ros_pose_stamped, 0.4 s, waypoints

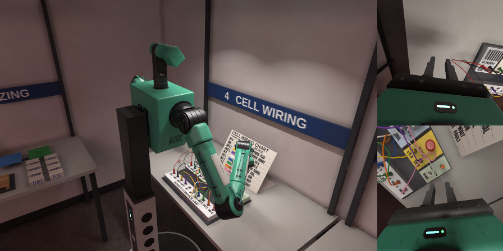R 407 -270 220, 15 9 -98, 93 -35 11, 27. L 443 449 191, 0 0 -100, 0 -100 0, 27. Base. Camera -509 -1103 1089, 50 76 -42, 83 -55 -1
right_pose: {position: {x: 0.4074, y: -0.2703, z: 0.2200}, orientation: {x: 0.816, y: 0.571, z: 0.087, w: 0.006}}
right_gripper: {position: 0.0265}
left_pose: {position: {x: 0.4430, y: 0.4493, z: 0.1915}, orientation: {x: 1.000, y: 0.000, z: 0.000, w: 0.000}}
left_gripper: {position: 0.0267}
base: {forward: 0.0000, left: 0.0000, turn_left: 0.000}

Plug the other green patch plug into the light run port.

right_pose: {position: {x: 0.4335, y: -0.3877, z: 0.1980}, orientation: {x: 0.741, y: 0.671, z: 0.024, w: 0.003}}
left_pose: {position: {x: 0.4434, y: 0.4490, z: 0.1916}, orientation: {x: 1.000, y: 0.000, z: 0.000, w: 0.000}}
base: {forward: -0.0001, left: 0.0001, turn_left: 0.000}
